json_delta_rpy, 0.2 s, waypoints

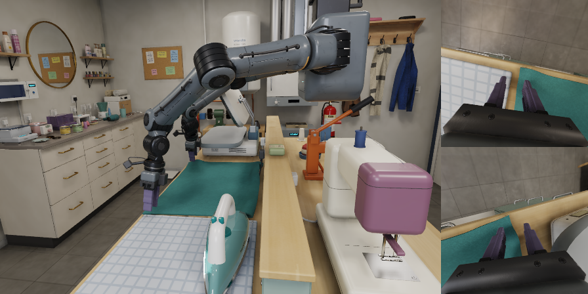R 608 -261 42, 8 -41 -91, -1 -91 41, 40. L 601 316 40, 14 14 -98, 1 -99 -14, 36. Base. Camera 210 1111 452, 17 -95 -25, -99 -17 -3

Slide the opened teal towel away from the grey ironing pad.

{"right": {"position": {"x": -1.6, "y": 5.6, "z": 22.2}, "rotation": {"roll": 0.1, "pitch": 0.1, "yaw": 0.0}}, "left": {"position": {"x": 0.5, "y": -0.9, "z": 21.9}, "rotation": {"roll": 0.1, "pitch": -0.1, "yaw": 0.0}}, "base": {"forward": 0.0, "left": 0.1, "turn_left": 0.0}}
